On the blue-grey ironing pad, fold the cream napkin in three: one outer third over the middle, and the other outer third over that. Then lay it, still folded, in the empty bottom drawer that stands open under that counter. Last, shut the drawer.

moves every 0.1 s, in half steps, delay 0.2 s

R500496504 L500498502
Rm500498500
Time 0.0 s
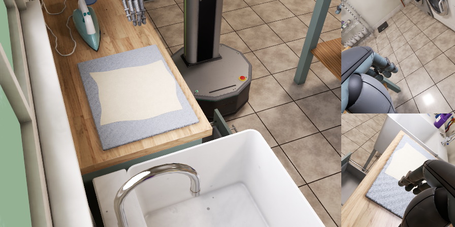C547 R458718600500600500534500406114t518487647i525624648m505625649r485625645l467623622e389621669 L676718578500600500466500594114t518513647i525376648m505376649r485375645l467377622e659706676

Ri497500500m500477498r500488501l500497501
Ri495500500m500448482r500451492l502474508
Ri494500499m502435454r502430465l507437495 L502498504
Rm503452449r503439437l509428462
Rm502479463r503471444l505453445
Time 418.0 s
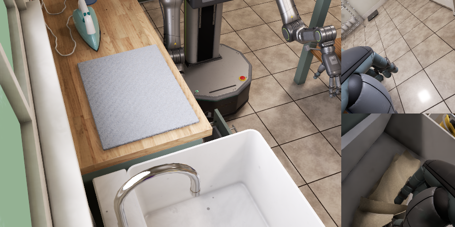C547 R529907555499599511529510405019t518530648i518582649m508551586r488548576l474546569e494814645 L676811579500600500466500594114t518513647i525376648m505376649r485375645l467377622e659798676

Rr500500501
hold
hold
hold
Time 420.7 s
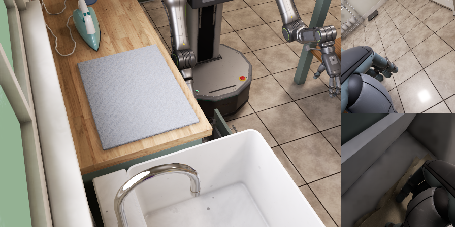C547 R536915551492598519543521412024t518527648i518585649m508551588r488548578l474546571e507802624 L676811579500600500466500594114t518513647i525376648m505376649r485375645l467377622e659798676

hold
hold
hold
R498498504
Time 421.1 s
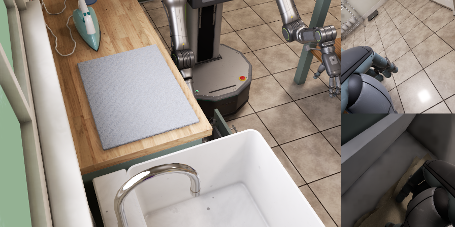C547 R536915552492598519543521412024t518527648i518585649m508551588r488548578l474546571e506802625 L676811579500600500466500594114t518513647i525376648m505376649r485375645l467377622e659798676

R498502504
R498504506
R500504504
hold
R498500504
hold
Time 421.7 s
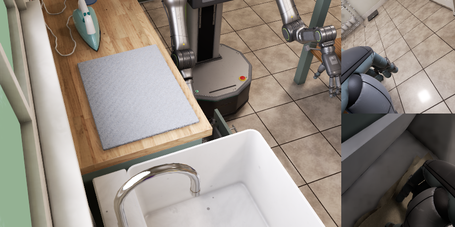C547 R535916552492598519543521412024t518527648i518585649m508551588r488548578l474546571e507802624 L676811579500600500466500594114t518513647i525376648m505376649r485375645l467377622e659798676

hold
hold
R500498502
R498500504
R499500508
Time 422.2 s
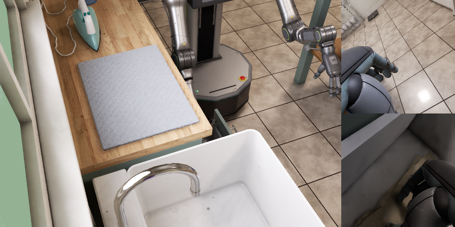C547 R535916552492598519543521412024t518527648i518585649m508551588r488548578l474546571e507801623 L676811579500600500466500594114t518513647i525376648m505376649r485375645l467377622e659798676

R497500512
R497498514
R497498516
R497496518
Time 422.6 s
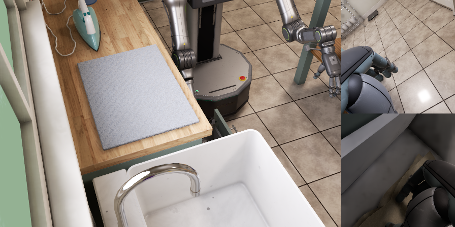C547 R535917553492598519543521412024t518527648i518585649m508551588r488548578l474546571e507801623 L676811579500600500466500594114t518513647i525376648m505376649r485375645l467377622e659798676

R497496516
R497496512
hold
hold
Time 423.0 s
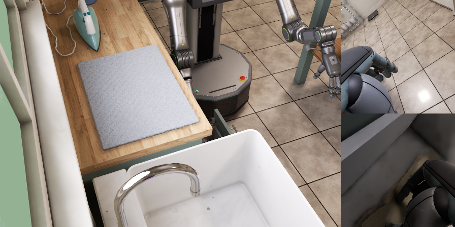C547 R535917555492598519543521412024t518527648i518585649m508551588r488548578l474546571e505805628 L676811579500600500466500594114t518513647i525376648m505376649r485375645l467377622e659798676

hold
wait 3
R500498502502500500500
R500500504504500502500
R499500508
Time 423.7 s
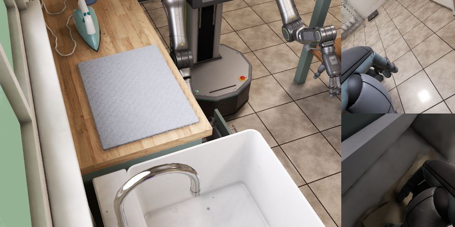C547 R535917556492598519543521412024t518527648i518585649m508551588r488548578l474546571e504805629 L676811579500600500466500594114t518513647i525376648m505376649r485375645l467377622e659798676

R499498512
R497498516
R497498518
R497498518
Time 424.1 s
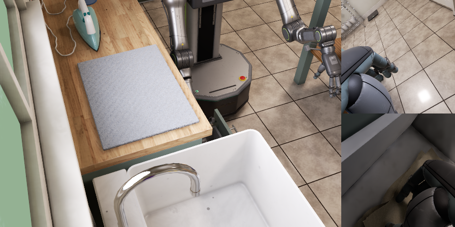C547 R534917557492597521543523412024t518527648i518585649m508551588r488548578l474546571e505805629 L676811579500600500466500594114t518513647i525376648m505376649r485375645l467377622e659798676

R497498518i500499501
hold
hold
hold
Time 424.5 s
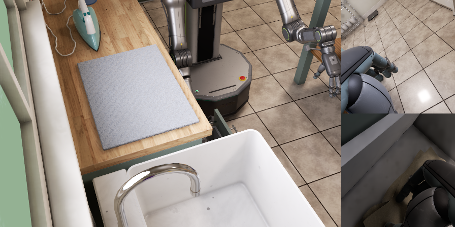C547 R534917559492597521543523412024t518527648i518585649m508551588r488548578l474546571e503808633 L676811579500600500466500594114t518513647i525376648m505376649r485375645l467377622e659798676

hold
Ri500500499
hold
R500498500498500500500
R502498494498500498500
R501498490496500498500i499500500
R501498486
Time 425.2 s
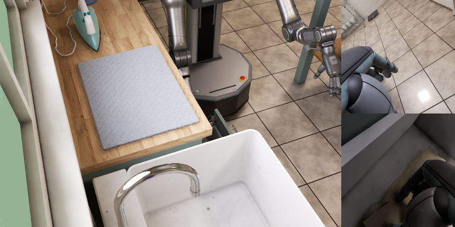C547 R534917559492597521543522412023t518527648i518584649m508552588r488548578l474546571e503808634 L676811579500600500466500594114t518513647i525376648m505376649r485375645l467377622e659798676

R501496486
R501496486
R501496486i500501501
R501496486
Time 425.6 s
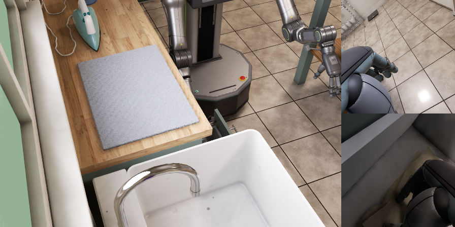C547 R534917558492598519543521412023t518527648i518584649m508552588r488548578l474546571e503807632 L676811579500600500466500594114t518513647i525376648m505376649r485375645l467377622e659798676

R501496490
Ri500501500
hold
hold
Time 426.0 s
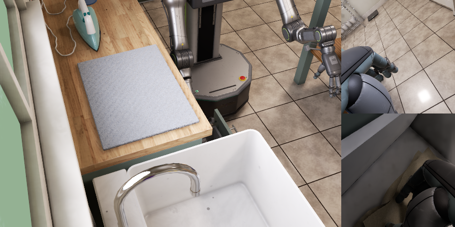C547 R535917555492598519543521412023t518527648i518584650m508552588r488548578l474546571e505805628 L676811579500600500466500594114t518513647i525376648m505376649r485375645l467377622e659798676

hold
Ri499502500
hold
R502484498
R501464492498500498500i500502500
R503438484496500496500i500501500
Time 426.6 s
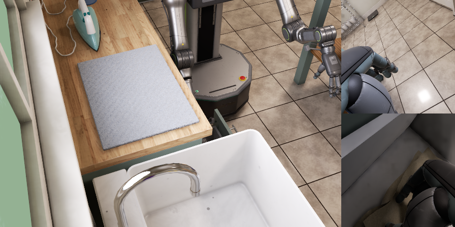C547 R535917555492598519543521412023t518527648i518584649m508552588r488548578l474546571e505804627 L676811579500600500466500594114t518513647i525376648m505376649r485375645l467377622e659798676

R502414480494500496500i500499500
R506396477494500496500
R508378479492498497500i500499500
R513364481492496495500
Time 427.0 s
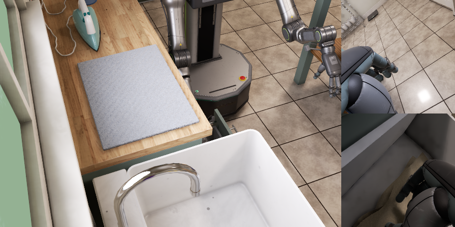C547 R535910553494598517543518412024t518527648i518586649m508552588r488548578l474546571e501808633 L676811579500600500466500594114t518513647i525376648m505376649r485375645l467377622e659798676

R515354485492494495500
R519350487493494492500
R519348489494494494500
R523348488494494494500
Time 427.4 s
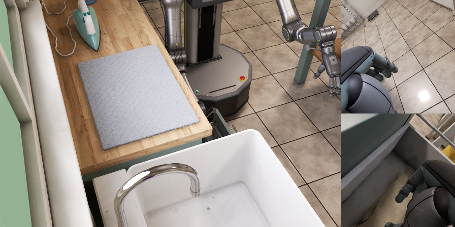C547 R537891549496599512545513412024t518527648i518585649m508552588r488548578l474546571e496812640 L676811579500600500466500594114t518513647i525376648m505376649r485375645l467377622e659798676

R531352492494494494500
R548362498495492492500
R577390510495490492500
R606422522498488494500
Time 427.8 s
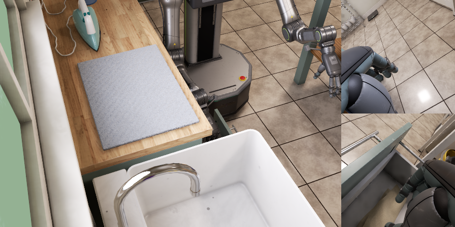C547 R541867547498600508548508412024t518527648i518585649m508552588r488548578l474546571e493812641 L676811579500600500466500594114t518513647i525376648m505376649r485375645l467377622e659798676

R629454530498488494500
R639476536498490496500
R643490539498490496500
R646494541498490496500
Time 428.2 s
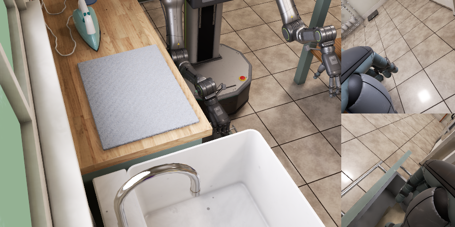C547 R555853549502600506553504415024t518527648i518585649m508552588r488548578l474546571e501812641 L676811579500600500466500594114t518513647i525376648m505376649r485375645l467377622e659798676

R648496541498488494500
R644506541498488494500
R631532536498490494500
R609564532500492496500
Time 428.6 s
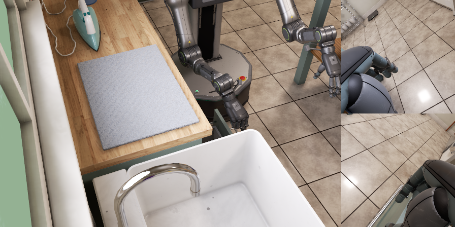C547 R577852555503600505557502418024t518527648i518585649m508552588r488548578l474546571e518811645 L676811579500600500466500594114t518513647i525376648m505376649r485375645l467377622e659798676

R572602523
R539626513
R512640505
R500642502
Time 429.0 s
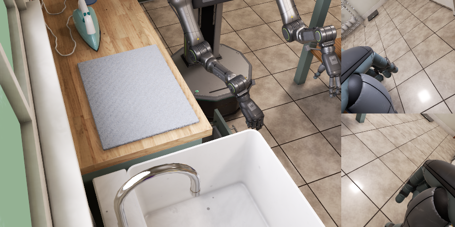C547 R596860560505600505561501421024t518527648i518585649m508552588r488548578l474546571e531809648 L676811579500600500466500594114t518513647i525376648m505376649r485375645l467377622e659798676

R494632500
R492610501
R492572501
R492538501
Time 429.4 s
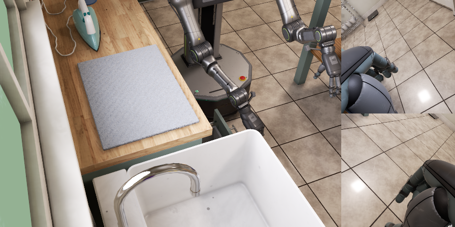C547 R598882560505600505562501422024t518527648i518585649m508552588r488548578l474546571e531807644 L676811579500600500466500594114t518513647i525376648m505376649r485375645l467377622e659799676

R494514498
hold
R496500500
hold
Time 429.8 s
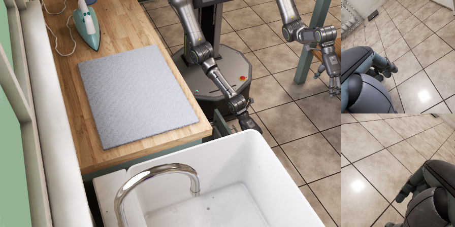C547 R598891560505600505562501421024t518527648i518585649m508552588r488548578l474546571e532805640 L676811579500600500466500594114t518513647i525376648m505376649r485375645l467377622e659798676

hold
hold
R500498500
R500500498
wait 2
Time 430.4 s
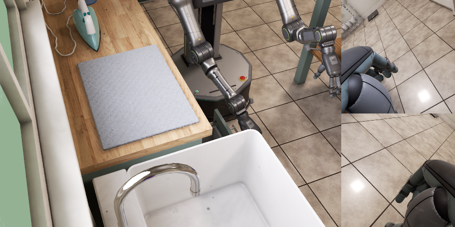C547 R597892560505600505562500421024t518527648i518585649m508552588r488548578l474546571e531805640 L676811579500600500466500594114t518513647i525376648m505376649r485375645l467377622e659798676

hold
R496498500
R486498497498502500500
R473498492496506502500
R457498487496510502500
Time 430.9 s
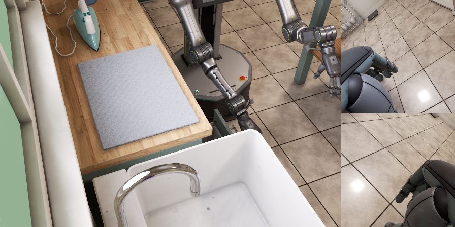C547 R597892560505600505561500421024t518527648i518585649m508552588r488548578l474546571e532805640 L676811579500600500466500594114t518513647i525376648m505376649r485375645l467377622e659798676

R444496482494514504500
R432496477494516504500
R418498472494520506500
R410498471494522504500
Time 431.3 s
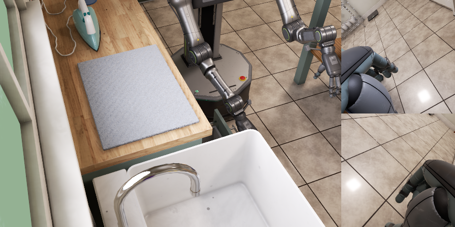C547 R593892558504600503558500419024t518527648i518585649m508552588r488548578l474546571e529806641 L676811579500600500466500594114t518513647i525376648m505376649r485375645l467377622e659798676

R408498471492522505500l501500500
R408498471492522507500
R407500469492524507500
R407500469492524507500
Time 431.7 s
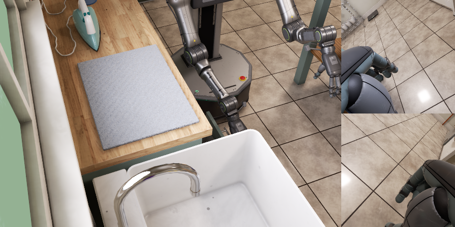C547 R580892553501600499550499413024t518527648i518585649m508552588r488548578l475546571e523809643 L676811579500600500466500594114t518513647i525376648m505376649r485375645l467377622e659798676

R407500469492524507500l500500501
R407498469494524506500
R407498469494524506500
R407498469495522508500
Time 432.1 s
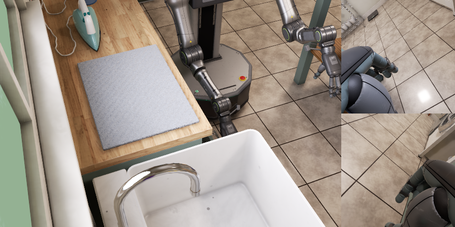C547 R566892548496600496540498408024t518527648i518585649m508552588r488548579l475546571e517811644 L676811579500600500466500594114t518513647i525376648m505376649r485375645l467377622e659798676

R407498469495522508500
R407498469495520508500l499500500
R407498469495518508500
R409498469495518508500
